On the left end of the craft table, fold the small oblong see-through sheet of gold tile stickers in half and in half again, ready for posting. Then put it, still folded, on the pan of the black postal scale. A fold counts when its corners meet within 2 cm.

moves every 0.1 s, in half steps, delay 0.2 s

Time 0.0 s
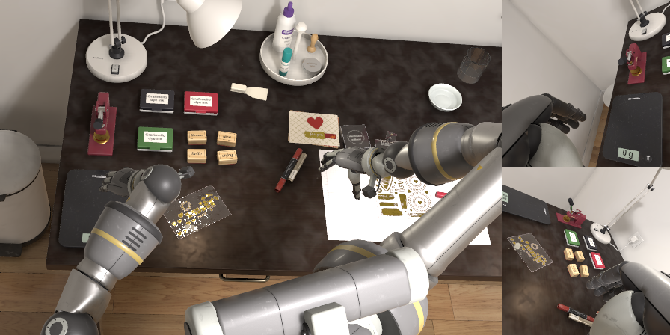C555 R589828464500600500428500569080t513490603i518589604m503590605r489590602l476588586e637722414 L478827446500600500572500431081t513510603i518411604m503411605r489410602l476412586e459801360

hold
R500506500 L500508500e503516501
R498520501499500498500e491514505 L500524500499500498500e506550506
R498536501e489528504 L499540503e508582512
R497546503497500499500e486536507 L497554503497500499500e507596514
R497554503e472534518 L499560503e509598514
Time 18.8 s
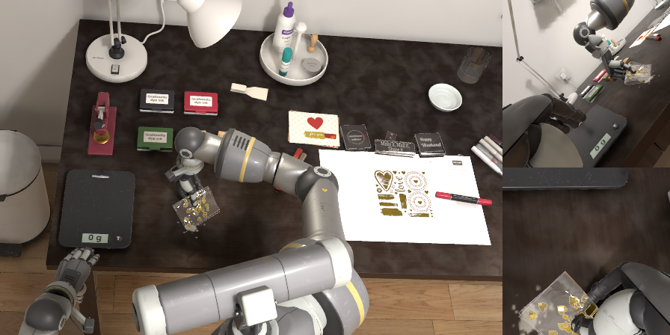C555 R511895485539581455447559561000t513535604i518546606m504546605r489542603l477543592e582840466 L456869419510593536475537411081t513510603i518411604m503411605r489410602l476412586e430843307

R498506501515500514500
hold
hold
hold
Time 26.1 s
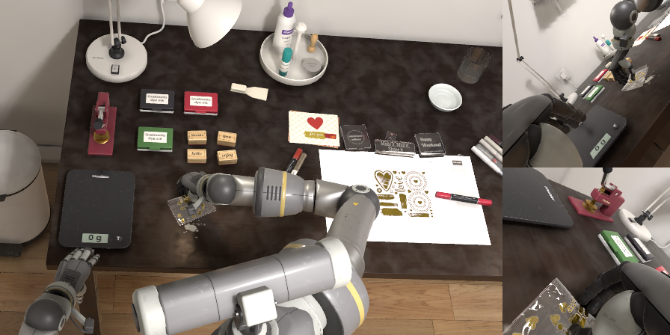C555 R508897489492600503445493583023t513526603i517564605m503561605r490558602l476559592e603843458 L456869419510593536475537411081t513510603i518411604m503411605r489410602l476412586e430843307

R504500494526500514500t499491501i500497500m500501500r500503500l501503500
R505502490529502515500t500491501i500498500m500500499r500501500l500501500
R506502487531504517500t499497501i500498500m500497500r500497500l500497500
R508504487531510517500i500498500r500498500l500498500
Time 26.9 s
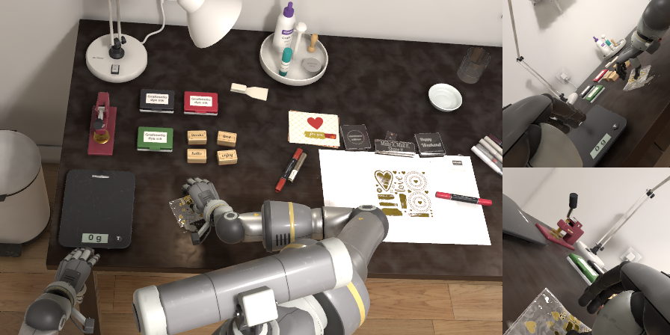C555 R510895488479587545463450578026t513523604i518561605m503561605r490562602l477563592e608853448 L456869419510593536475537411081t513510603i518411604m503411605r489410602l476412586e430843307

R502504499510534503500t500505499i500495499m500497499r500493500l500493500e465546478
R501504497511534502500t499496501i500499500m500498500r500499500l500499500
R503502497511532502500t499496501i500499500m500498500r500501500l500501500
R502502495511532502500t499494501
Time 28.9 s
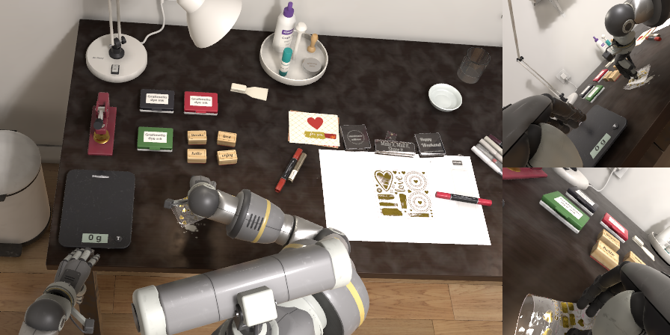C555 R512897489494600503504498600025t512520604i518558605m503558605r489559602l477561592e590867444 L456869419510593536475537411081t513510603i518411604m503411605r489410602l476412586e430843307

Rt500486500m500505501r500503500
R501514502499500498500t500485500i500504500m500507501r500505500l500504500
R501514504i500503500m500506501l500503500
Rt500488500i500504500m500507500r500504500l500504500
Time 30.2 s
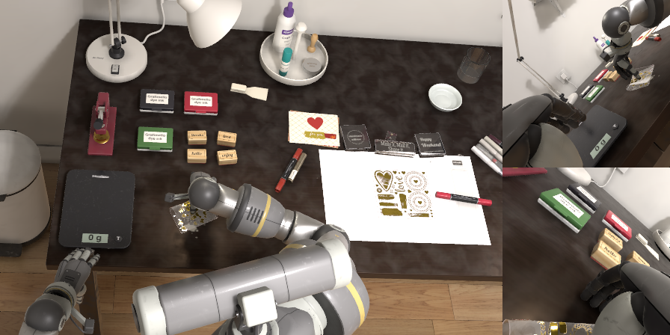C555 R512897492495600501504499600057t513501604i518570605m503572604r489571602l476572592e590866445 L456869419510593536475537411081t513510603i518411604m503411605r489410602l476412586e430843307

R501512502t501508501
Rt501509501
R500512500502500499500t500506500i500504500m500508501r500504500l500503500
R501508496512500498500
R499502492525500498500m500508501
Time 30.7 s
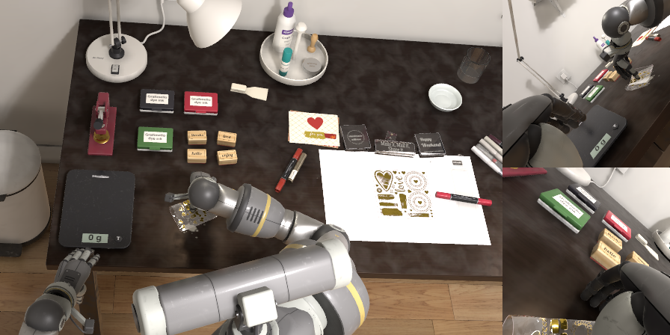C555 R512897491495600503504498600057t513504604i518572605m503575606r489573602l476575592e590866445 L456869419510593536475537411081t513510603i518411604m503411605r489410602l476412586e430843307

R499500490531500498500m500499500
R499500492533500497500t500504500i500498500m500499499r500498500l501498500
R499500490537502496500t500502500m500497499
R498500488538500495500t500503500i500496500m500496499r500496500l500497500
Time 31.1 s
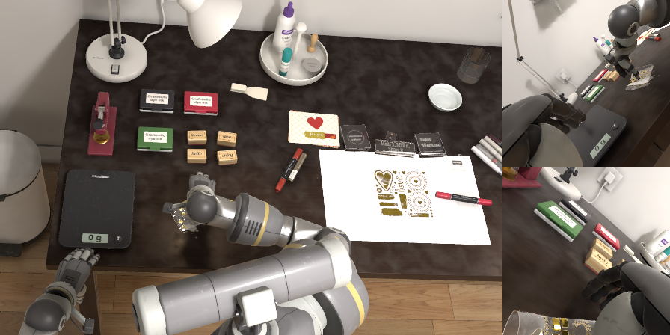C555 R512895490497597524504476597055t512507604i518573605m503577605r489573602l477574592e591867443 L456869419510593536475537411081t513510603i518411604m503411605r489410602l476412586e430843307

R498502488537494496500i500496500m500495500r500496500l500498500
R499504490532486495500t501503501i500496500m500495500r500496500l500497500
R497506492522476496500m500495500e532482506
R496508495511468500500t500501501i500498500m500495500r500497500l500497500
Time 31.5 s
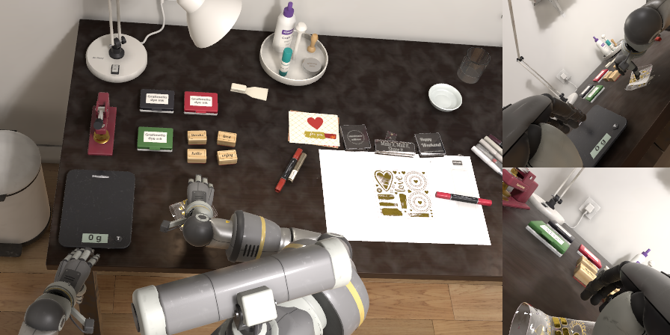C555 R511894488498589546496454588044t512513604i518568605m503572605r489569602l477570592e592868441 L456869419510593536475537411081t513510603i518411604m503411605r489410602l476412586e430843307

R497508497505464502500t500498500i500499500m500498500
R497508497503462501500t501503500i500497500r500495500l500495500
R497508497503462501500t501508499i500494500m500498500r500495500
R498506494504464501500t501508499i500494500l500496500
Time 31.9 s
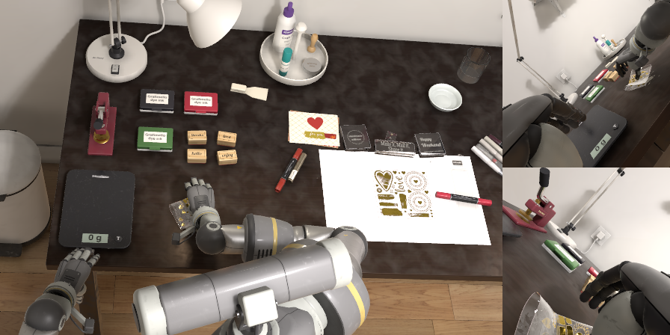C555 R510894487486587547476451584039t512516604i518567605m503569605r489566602l477567592e602861444 L456869419510593536475537411081t513510603i518411604m503411605r489410602l476412586e430843307

R498504494503464501500t501510498i500492499m500495499r500497500l500497500
R499502496503462501500t500494501i500501500m500499500r500501500l500501500
R499502496503462503500i500502500m500496500r500501500l500501500e530452519
R499502496501464504500t499492502i500502501m500496501r500500499l500501500
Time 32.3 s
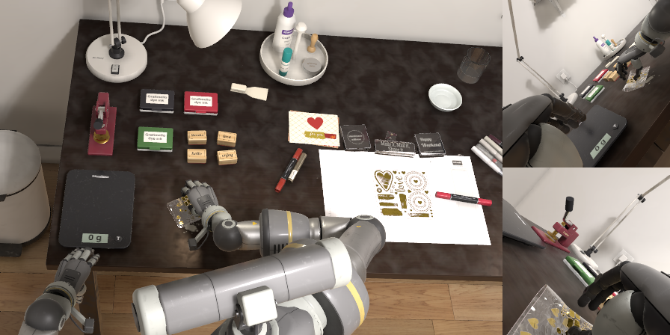C555 R509895486473586544454449573024t513525603i518559605m503565605r489562602l477563592e610853447 L456869419510593536475537411081t513510603i518411604m503411605r489410602l476412586e430843307

R499504496501464502500t499494501r500499500l500499500
R500506494501464502500t500497501i500499500m500499500r500498500
R502504495501464502500t500498501i500498500m500499500r500498500l500497500
R501506497501464502500i500498500m500498500l500499500
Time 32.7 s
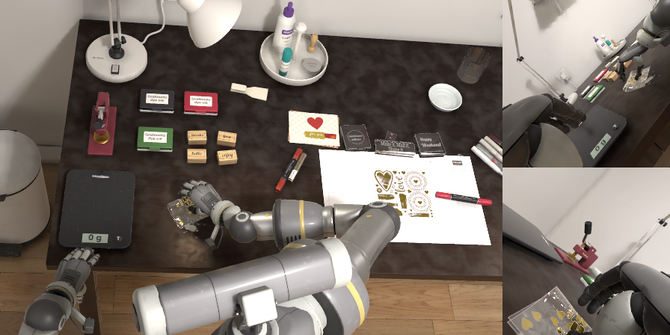C555 R508895485460584536437446556027t512522604i518561606m503562605r489562602l477564592e615844450 L456869419510593536475537411081t513510603i518411604m503411605r489410602l476412586e430843307

R501504497501464502500t501500500i500497500r500496500l500496500
R501504496501464502500t500497501r500499500l500499500
R501504497501464504500m500498500r500499500l500498500
R501504497501466502500t500495501i500501500m500499500r500501500l500501500
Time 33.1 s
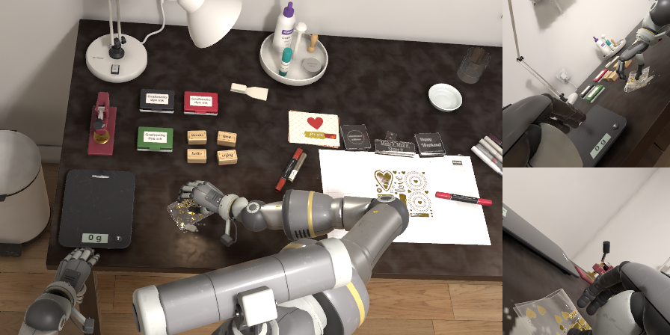C555 R508895484450583522424445534022t512524604i518558606m503560605r490559602l477561592e618840450 L456869419510593536475537411081t513510603i518411604m503411605r489410602l476412586e430843307

R499506498499472498500t500494501i500501500l500501500
R496504499498478494500i500499500m500499500r500499500l500499500
R493504498497488491500t501493501
R496504499496496489500t501492501m500499500
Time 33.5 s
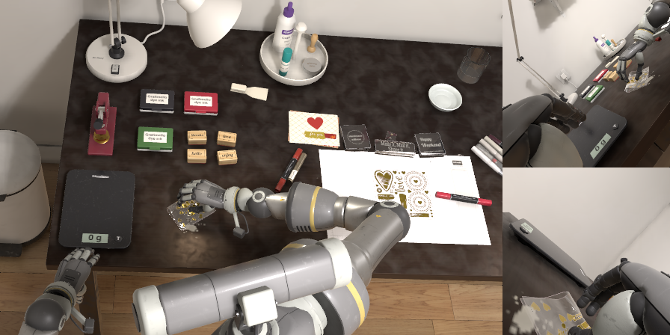C555 R508895483448584512418446520021t512525604i518559606m503558605r489559602l477561592e618841450 L456869419510593536475537411081t513510603i518411604m503411605r489410602l476412586e430843307

R496506499495498487500
R498506501495500487500t502491502
R498506501496500489500
R497506499496500489500t502490502
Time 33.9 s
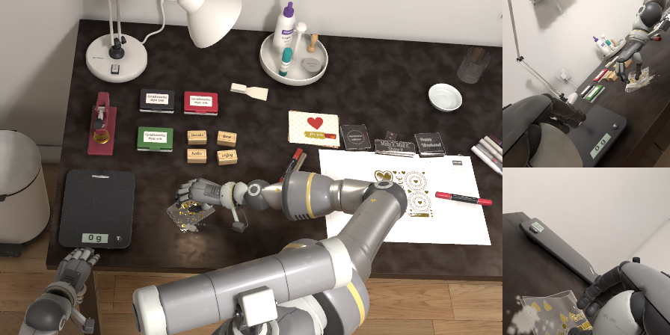C555 R508896483456589508413455519020t512525603i518557606m503558605r490558602l477560592e614830458 L456869419510593536475537411081t513510603i518411604m503411605r489410602l476412586e430843307

R495508498494500489500
R496508499495500487500t502489502
R497510499497502486500t502489502
R497510499497502486500t502488502
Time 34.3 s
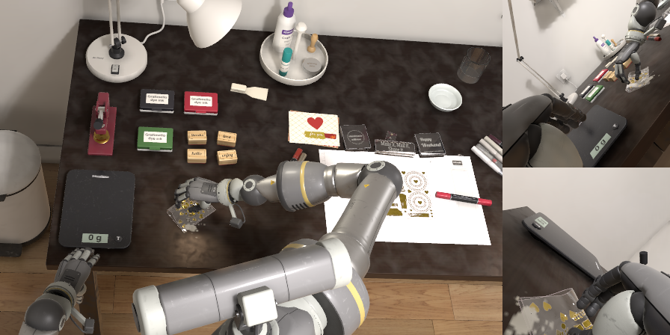C555 R508896483464593505409464520020t513524604i518557606m503558605r490558602l477560592e609821464 L456869419510593536475537411081t513510603i518411604m503411605r489410602l476412586e430843307

R499510498495500487500t501487502
R497512499495500485500
R496514499495500479500t502486502
R496514501495500474500
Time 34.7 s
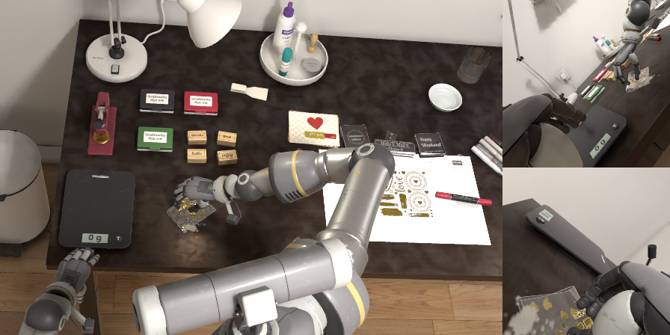C555 R507896483475597502406475522020t512524604i518557606m503558605r490558602l477560592e602812468 L456869419510593536475537411081t513510603i518411604m503411605r489410602l476412586e430843307

R499514503496500478500t502485501e447458517
R503514501496500482500e469480509
R505514502498502484500e477490506
R501514504498502484500t501487501i500501500e482498504
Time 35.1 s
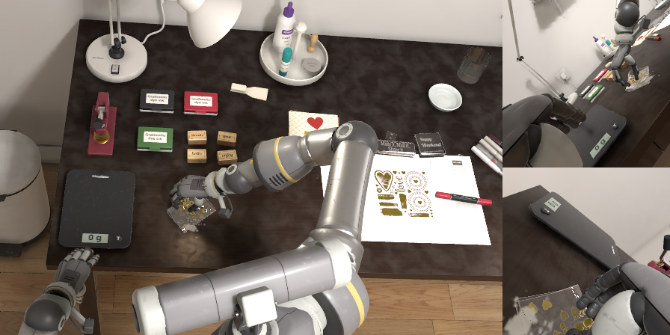C555 R507897483489599499403490522022t514521604i518556605m503556605r490558602l477560592e591802472 L456869419510593536475537411081t513510603i518411604m503411605r489410602l476412586e430843307

R500514500497500486500t500485501i500504500m500503500r500502500l500502500e488504502
R502514499497498491500i500505500m500504500e494508502
R502514499t499485500i500507500m500506500r500503500l500503500e498510501
R500514500t499486500i500508500e500512500
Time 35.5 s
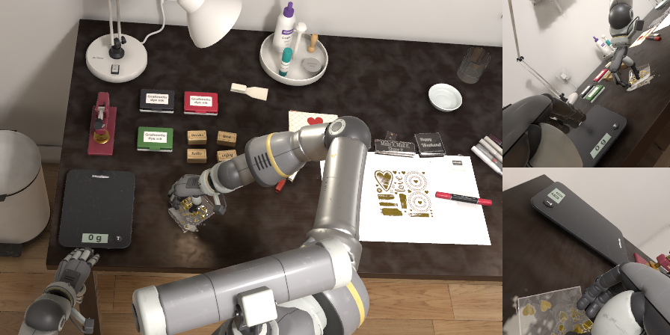C555 R506897483496600498403497522027t514518605i518556605m503558605r489559602l477561592e587801473 L456869419510593536475537411081t513510603i518411604m503411605r489410602l476412586e430843307

R502514499t499486500i500509501m500503501r500503500l500503500
R503514501t499488500i500508500m500502500r500503500l500503500
R501514502t499489500i500505500m500503500r500505500l500505500
R501514502t499492500i500501500e504518501
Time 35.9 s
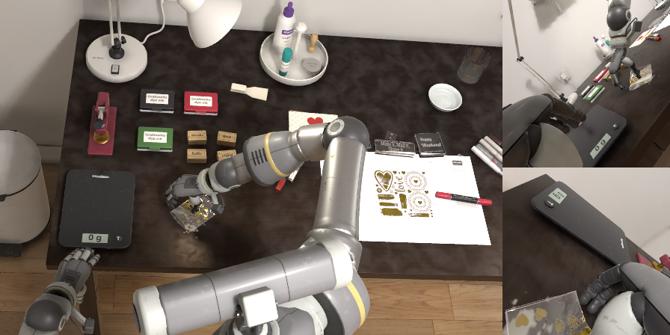C555 R505897483497600497402498522044t513508604i518567605m503563605r489563602l477565592e586801473 L456869419510593536475537411081t513510603i518411604m503411605r489410602l476412586e430843307

R503514503t500492499m500504500r500504500l500504500e508520499
R503514503t500496499e506518500
R501514502t500495499i500502500m500504500r500504500l500504500e504516499
R501512502t499498500e504516499
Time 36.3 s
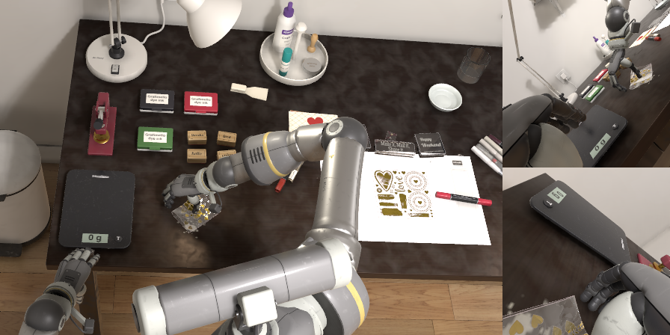C555 R504897484498600497402498522052t513503604i518567605m503567605r489567602l477569592e586802473 L456869419510593536475537411081t513510603i518411604m503411605r489410602l476412586e430843307

R503512501t500500501m500503500e506514500
R503512501t500503501e504512501
Rt500504501e504510499
R504512501500500500500t499506501
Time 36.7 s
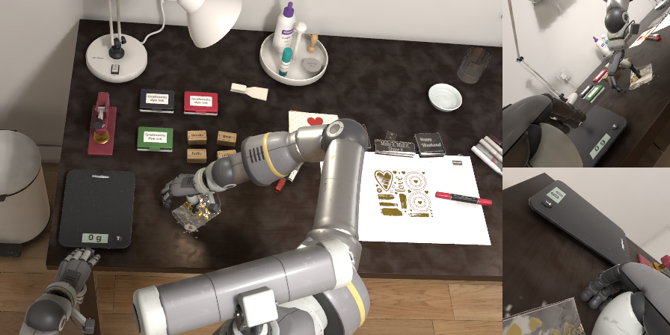C555 R504897484498600497402498522056t513501604i518569605m503570605r489570602l477572592e586803473 L456869419510593536475537411081t513510603i518411604m503411605r489410602l476412586e430843307

Rt499508500
Rt499508500
Rt500510500
Rt500508501i500503500m500503501r500503500l500501500
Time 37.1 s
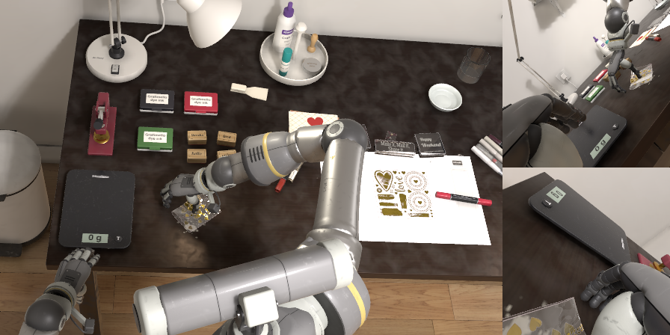C555 R504897484498600497403499522055t512502604i518569605m503570605r489570602l477572592e586803473 L456869419510593536475537411081t513510603i518411604m503411605r489410602l476412586e430843307

R504508499501500510500i500504500m500504501l500502500
R505502496504500522500i500503500r500503500l500503500
R509500497506500530500t501508501
R508502499507500532500t502506500i500499500m500499499r500499500l501500500
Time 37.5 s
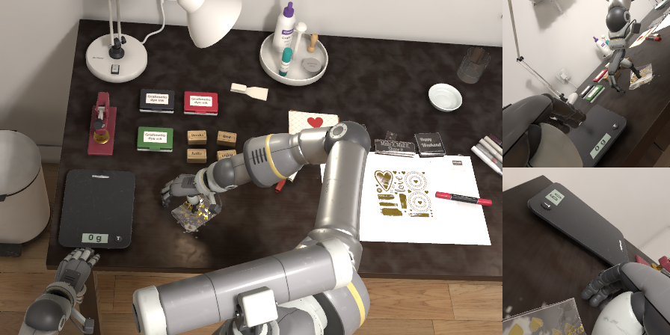C555 R504896483488599499403489522056t511504604i518573605m503574606r489573602l476575592e592807472 L456869419510593536475537411081t513510603i518411604m503411605r489410602l476412586e430843307

R508504499507500527500i500498500m500497499r500498500l501498500
R509506501505500521500i500497500m500498500r500495500l500495500
R509506501505500520500t502499500i500499500l500495500
R507504502507500519500t501500500r500499500l500501500
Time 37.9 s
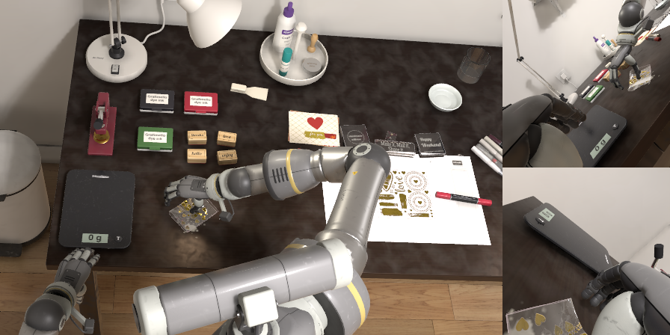C555 R505895483472596503406472521049t511510604i518571605m503572605r489571602l477572592e604818467 L456869419510593536475537411081t513510603i518411604m503411605r489410602l476412586e430843307

R506504500507498519500t501501500i500497500m500497500r500499500l500501500
R506506498507492521500t501504500m500498499r500496500l500496500
R508506497507488521500t501509500i500494500m500497500r500495500
R508506499505482513500t501513499i500492500m500496500r500495500l500495500
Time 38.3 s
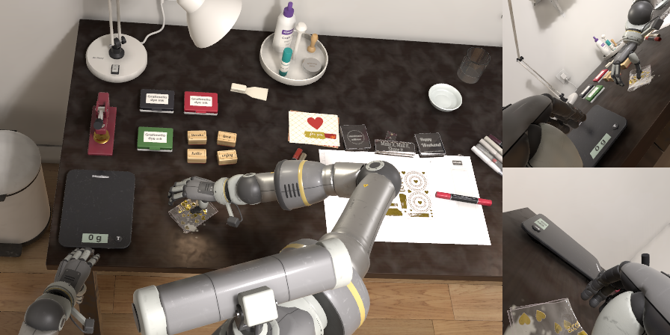C555 R506894482459591506411458517043t512513604i518569605m503570605r489568602l477570592e611826461 L456869419510593536475537411081t513510603i518411604m503411605r489410602l476412586e430843307

R504506499501476504500t501507500i500494500m500496500r500496500l500497500
R502504499500474500500t501509498i500493499m500494499r500495500l500495500
R505504496500474500500t499495501i500499500m500499500r500499500l500501500e486496509
R505504496500474500500m500497500r500499500l500499500
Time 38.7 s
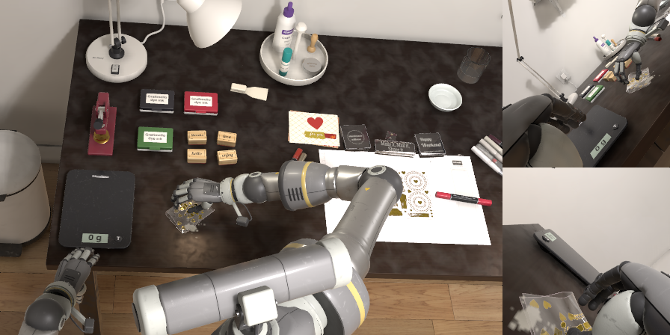C555 R508895481453588499412453499023t514526603i518560605m503564605r489561602l477563592e610825462 L456869419510593536475537411081t513510603i518411604m503411605r489410602l476412586e430843307

R506506498500474500500t499497501i500500501m500500501r500498500l500497500
R506506500500476500500t500504500i500497500m500499500r500496500l500495500
R506506498499476498500t500496501i500499500m500498500r500499500l500500499
R499504498501478496500t500493501m500496500r500501500l500501500
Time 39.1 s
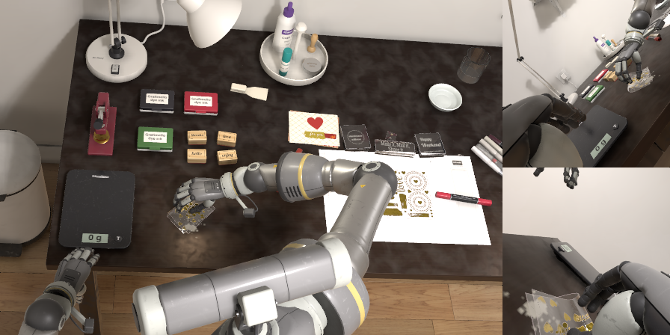C555 R509896481454588490414453482022t512526603i518559605m503563605r489559602l477560592e607826463 L456869419510593536475537411081t513510603i518411604m503411605r489410602l476412586e430843307

R495502498501482491500r500501500l500501500
R497504497503490484500t500491502
R497506499503496480500t500495501i500499500m500498500r500499500l500498500
R497508499505500477500t501499501i500498500m500499500r500496500l500496500
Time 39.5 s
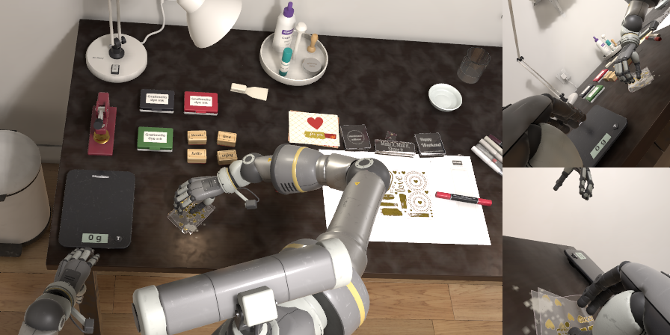C555 R509896480461591487413459472023t512524603i518560605m503560605r489560602l477562592e603825465 L456869419510593536475537411081t513510603i518411604m503411605r489410602l476412586e430843307

R496510499507500476500t500495501i500499500r500499500l500499500
R495510498507500472500t500493502
R492510496508500468500t500491502
R492512496509500465500t500490502
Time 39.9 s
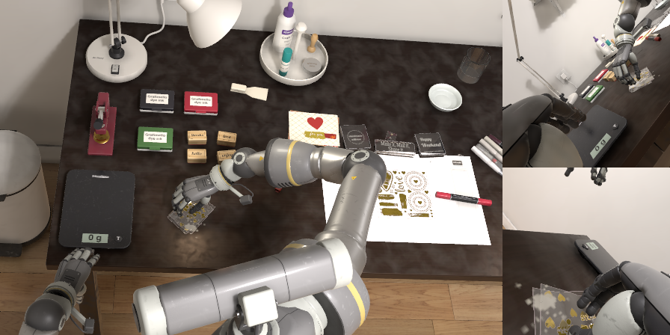C555 R508897480479597491407477470020t512526603i518558605m503559605r489558602l477560592e600820468 L456869419510593536475537411081t513510603i518411604m503411605r489410602l476412586e430843307

R497512497508500468500t500490502
R499512498505500479500t500489502r500502501
hold
Rt501490501
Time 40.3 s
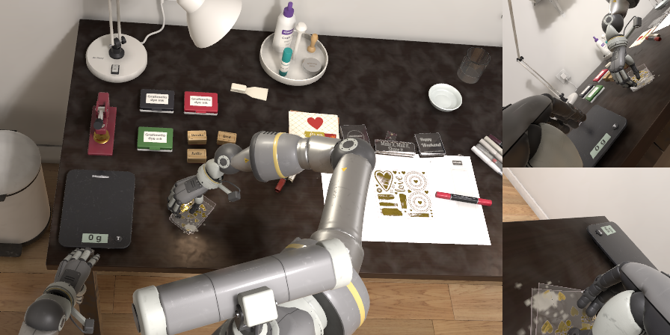C555 R508897480501600497405500469023t512521605i518558605m504557604r490557602l477560592e593815471 L456869419510593536475537411081t513510603i518411604m503411605r489410602l476412586e430843307

hold
R502510499499500503500m500502501r500503500
R504508499496500514500
R504504499494500525500m500503501
R506502498492504532500t500493500m499502501r500499500
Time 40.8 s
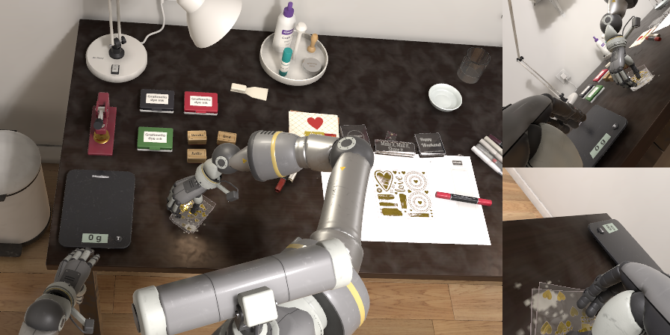C555 R507897480499600497405498469025t513520605i518558605m504557605r490559602l477560592e594816470 L456869419510593536475537411081t513510603i518411604m503411605r489410602l476412586e430843307

R506500500492508532500m500501500
R507500502494510530500m500499500
R505496502495510527500t501499500i500499500r500499500l500499500
R503496501495508517500t501507499i500497499m500497499r500495500l500495500
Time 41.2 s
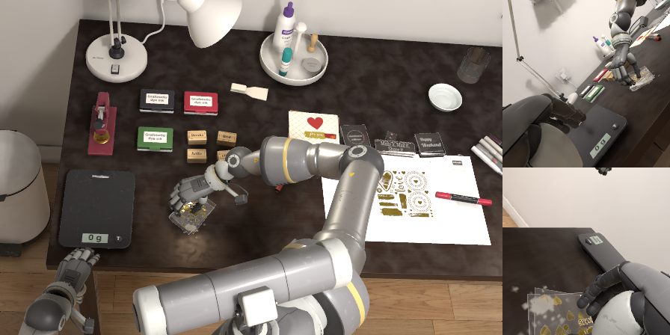C555 R508896480477597492407475473029t512517604i518558605m503559606r490559602l477560592e602821467 L456869419510593536475537411081t513510603i518411604m503411605r489410602l476412586e430843307

Rt501514498i500494499m500497499r500494500
R498498501t501516497i500493499m500496499l500496500
Rt500497501i500502501m500501501r500503500l500504500
Ri500505501r500505500
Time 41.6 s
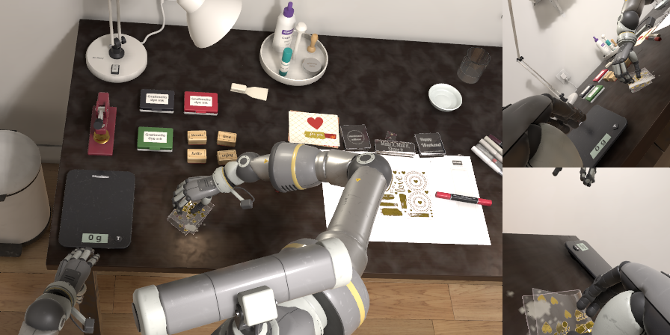C555 R508895480467594491409466477013t513528603i518553604m503556605r490553602l477555592e604822466 L456869419510593536475537411081t513510603i518411604m503411605r489410602l476412586e430843307

Rt499491502i500506501
hold
Ri500501500
Rt500501500i500499500l500499500
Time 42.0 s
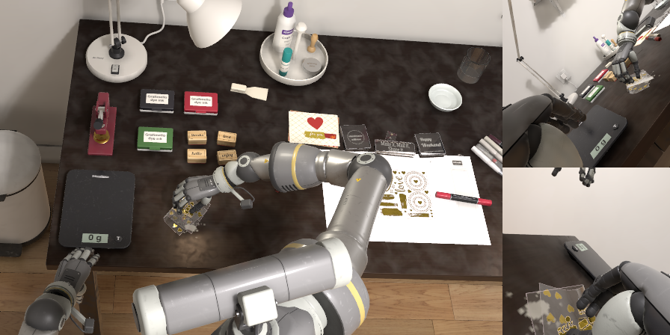C555 R508895480467594491409466478024t513521605i518558606m503557606r490558602l477560592e604822466 L456869419510593536475537411081t513510603i518411604m503411605r489410602l476412586e430843307

R497502497t500498500i500501500m500502500r500502500l500502500
R492502494
R492502494i500502500
R495504498500504500500
R493506498500510500500
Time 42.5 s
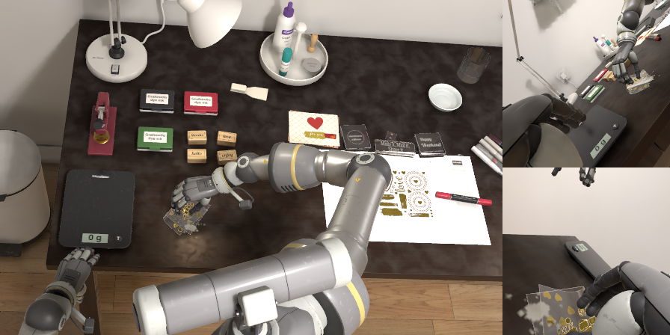C555 R507895479467594491409466478027t512519605i518559606m503559606r490560602l477562592e604822466 L456869419510593536475537411081t513510603i518411604m503411605r489410602l476412586e430843307

R491504499500516500500
R489504500500520500500
R489504500500524500500
R489504500500524500500
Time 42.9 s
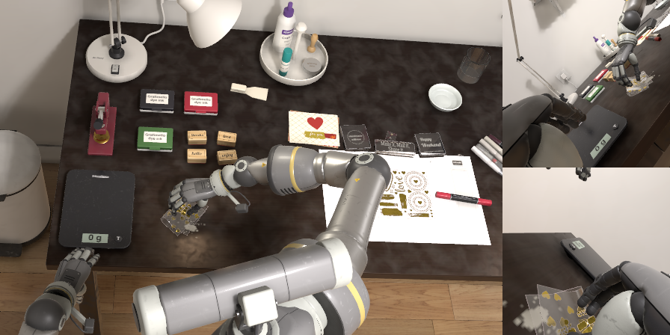C555 R505895479466594494407466486027t512520604i518560606m503559606r490560602l477562592e604822466 L456869419510593536475537411081t513510603i518411604m503411605r489410602l476412586e430843307

R489504498500522500500
R491504499500518500500
R493504498500514500500t501498501
R495504498500508500500
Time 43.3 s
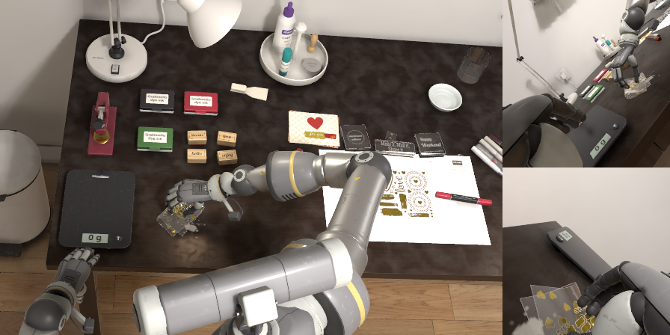C555 R503895479466594501406466503026t512520604i518560606m503559606r490560602l477562592e603820466 L456869419510593536475537411081t513510603i518411604m503411605r489410602l476412586e430843307

R496506499t501497501
R497508499
R499508498500500500500t500496500
hold
